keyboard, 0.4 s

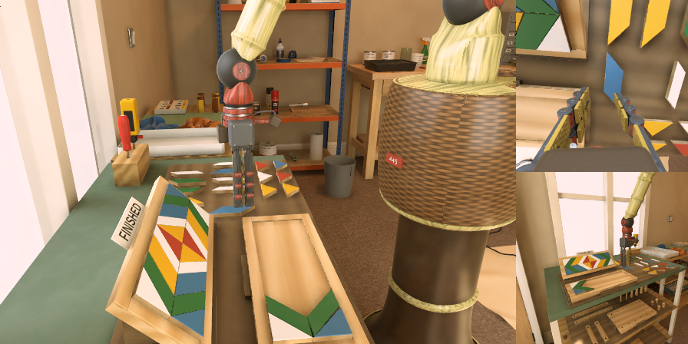R -43 371 811, 1 100 -1, -21 1 98, 43. Base. Camera 445, 0 37 93, 100 1 0

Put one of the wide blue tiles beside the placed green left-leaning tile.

> a19 f13 w15 e5
